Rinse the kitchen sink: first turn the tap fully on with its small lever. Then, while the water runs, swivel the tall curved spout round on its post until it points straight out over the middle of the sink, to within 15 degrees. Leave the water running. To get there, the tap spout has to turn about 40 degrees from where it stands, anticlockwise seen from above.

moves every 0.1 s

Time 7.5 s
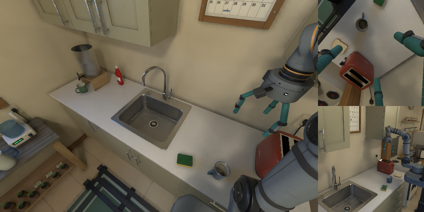C545 R594599328500600500415500552128e576544275

hold
B500505500
B500517500
B500534500
B500547500
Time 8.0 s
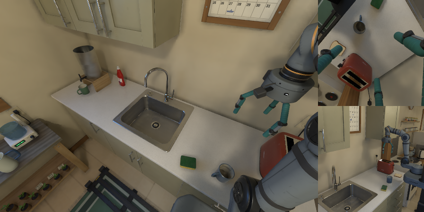C545 R594599328499600500415499552128e577544274

B500553500
B501551500
B501543500
B500529500
B500512500
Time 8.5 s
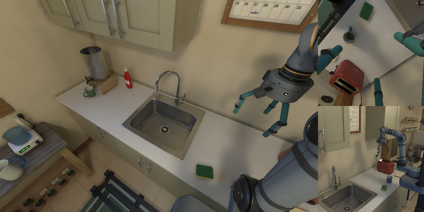C546 R595599327500600500415500552128e578543274

hold
hold
hold
hold
hold
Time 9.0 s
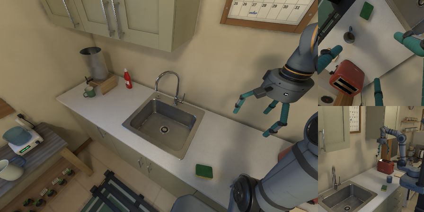C545 R595599328500600500415500552128e576543275

hold
hold
R496505504502499500460
R490510510504499499460
R482517519507497498460
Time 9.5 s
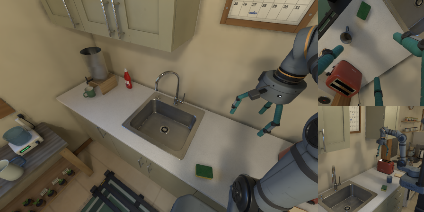C545 R592602330501600504414499551121e574543274

R477523526510496497460
R476528533512496497460
R477529538513495497460
R479528540514495497460
R480527541514495497460
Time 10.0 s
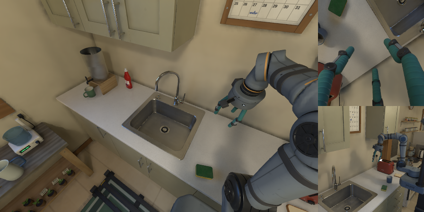C545 R580617349506597525410494543077e567543273

R482527542514495497462
R483527542514495497500
R483526543514495497500
R484525543514495497500
R486525544514495497500
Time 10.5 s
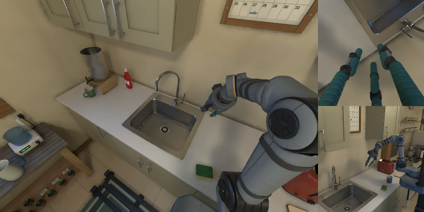C545 R571631372508588547406491533043e563544282

R487525545514495497500
R488525545514495496500
R488523543513495496500
R486521538512495497500
R487519535511496498500
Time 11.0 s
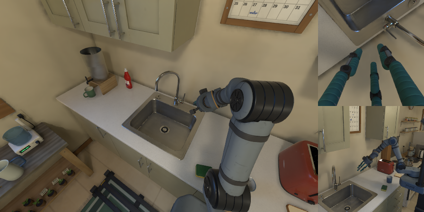C545 R564644394507575565403490523043e554549301

R490518535511496497500
R492520538512496496500
R492523542513496496500
R492523544514496496500
R492523545514496496500
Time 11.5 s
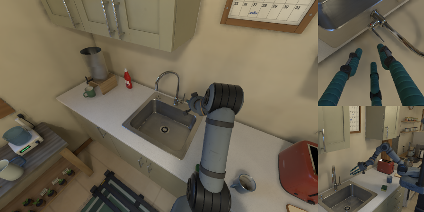C545 R559656416505559581401491512043e547564319

R492522543513496496500
R493520539511496496500
R495514529509497497500
R498509517506498498500
R500503507
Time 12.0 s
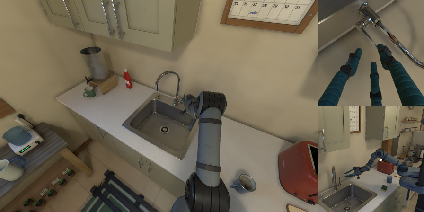C545 R556664431503546589400494506043e547581332

hold
hold
R500501500
R500502504
R500506512
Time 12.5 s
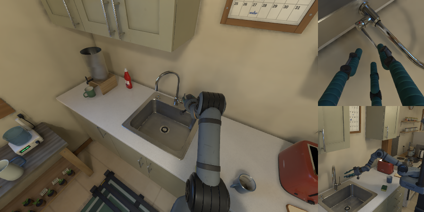C545 R556664433503545589400494506043e547583333

R500510522
R500515531
R501517535
R501517533
R500514528
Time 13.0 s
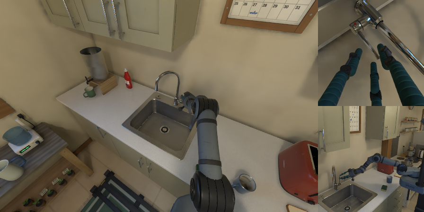C545 R556672449503546589400494506043e548597340

R500511523
R499508519501500500468
R500506513
R500503507500500500500
R501501502
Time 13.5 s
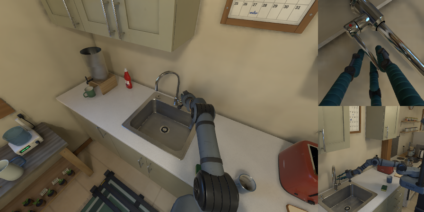C545 R556676457503546589400494506028e549608343

hold
hold
hold
hold
hold
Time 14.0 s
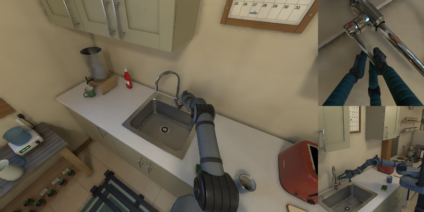C545 R556676457503546589400495506018e549608344

R499500497502499498504
R496500494504497495500
R494501489506495490500
R492502486506494487500
R491503485505495485500
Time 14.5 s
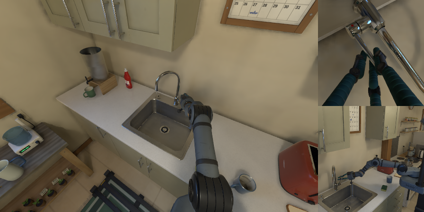C545 R553676453503535594400510500018e547608342

R491505485505495485500
R492506486504495485500
R493507487504495485500
R493509488504496485500
R493509488503497484500
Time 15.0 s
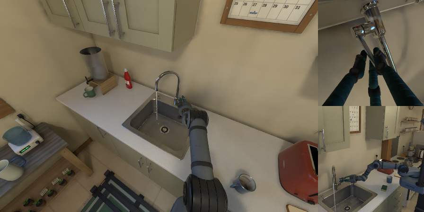C545 R550678447502522598407535495019e543614340

R494509491501498486500
R496507494501499489500
R497505496499500493500
hold
hold
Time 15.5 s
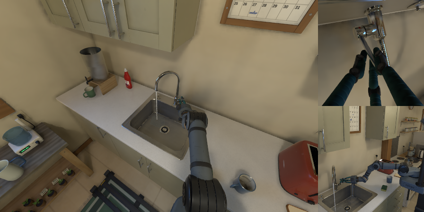C545 R549679446502519598411544493019e543617340

R497504497499502498524
R498503498498502499500
R498503499498502499500
hold
hold
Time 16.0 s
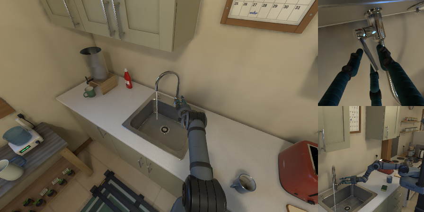C545 R549680446503521598410544493043e542616340

hold
R500500500500500500500
hold
R500500500
hold
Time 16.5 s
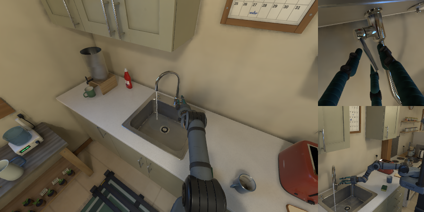C545 R548680446503521598410544493043e542616340

hold
hold
R499495494500500500526
R497489486500500501500
R490479477501499504500
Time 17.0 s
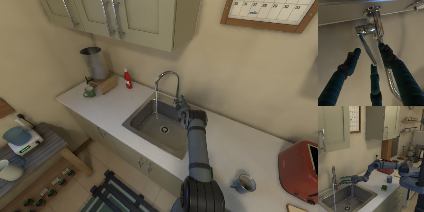C545 R548677441503521598410543493054e541613339

R482471472501498508500
R472466473501498511500
R464465478501498511500
R458466485502498511500
R455468490502498512500
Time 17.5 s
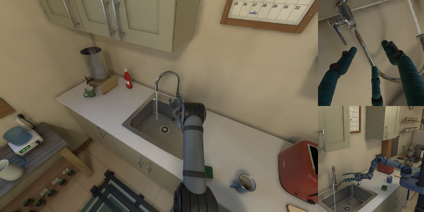C545 R530659430495519598404525490069e533594332

R452470497501498512500
R451472505501497511500
R452476514502497511500
R454480522501498511500
R462487531501498509500
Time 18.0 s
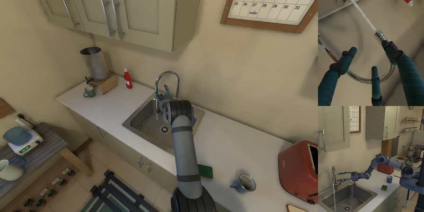C545 R505646437487515598401504487069e519588328

R473493536501499507500
R485499534
R491502529500499501460
R494503519
R494502510
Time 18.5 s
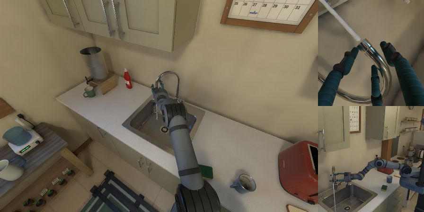C545 R497646451486514598401500486057e516598334

R496501503
hold
hold
hold
hold
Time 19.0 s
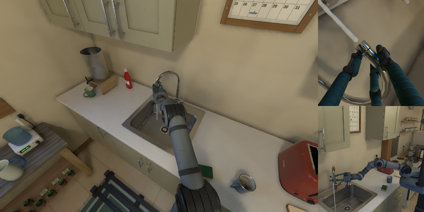C545 R497646452486514598401499486036e515599334

hold
R500501500500500499504
R501500498
R503500494501499498500
R506500486501497498500
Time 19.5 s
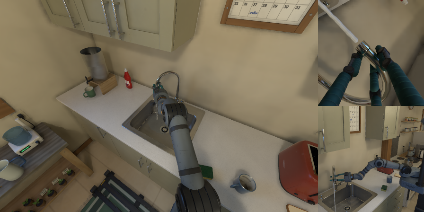C545 R498646450484514598401498484035e516597334

R511500477501496498500
R516500471500495498500
R520500468500495498500
R523500469501494498500
R525500471501494498500
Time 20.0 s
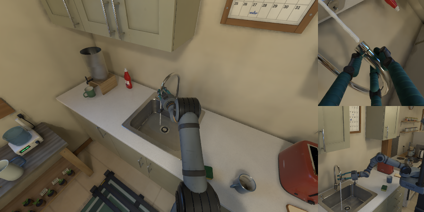C545 R507646434472514595404498472035e526588331

R525500475501495497500
R523500479501495497500
R518500483501496498517
R511500488501497498500
R505500492
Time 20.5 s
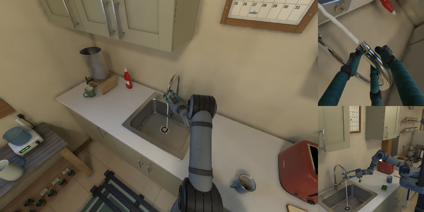C545 R517646425464514592407499464046e539584330

R503499498
R501500501500500500500
hold
hold
hold
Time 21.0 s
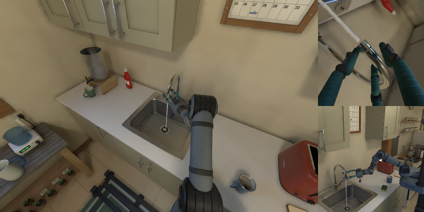C545 R518646425464514592407500464055e539583330

hold
hold
R503499493500500500524
R507498484
R512495470
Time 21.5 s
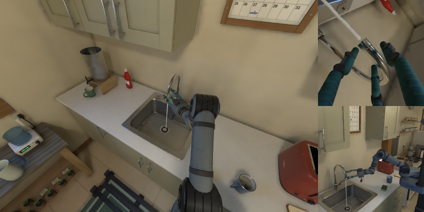C545 R520646420465514592407500464064e541582329

R515493458
R518493453
R517494456
R513495466
R508497479
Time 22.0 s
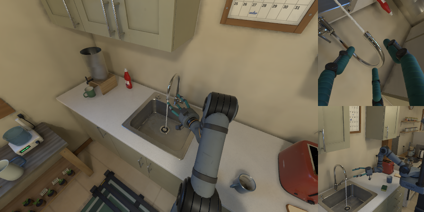C545 R528642399465514593406500465079e549574321

R504499490
hold
hold
hold
hold
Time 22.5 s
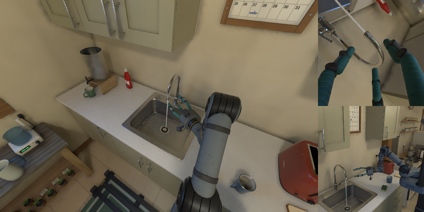C545 R528642397464514592407500464079e551574320

hold
hold
hold
hold
hold
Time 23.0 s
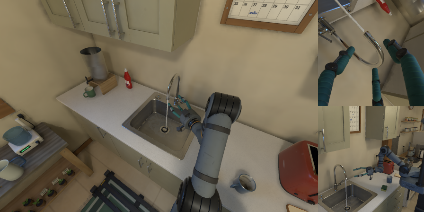C545 R528642397464514592407500464079e551574320

hold
hold
hold
hold
hold
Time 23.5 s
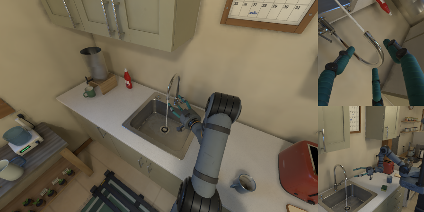C545 R528642397464514592407500464079e551574320

hold
hold
hold
hold
hold
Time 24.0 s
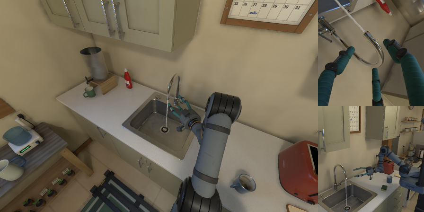C545 R528642397464514592407500464079e551574320

done
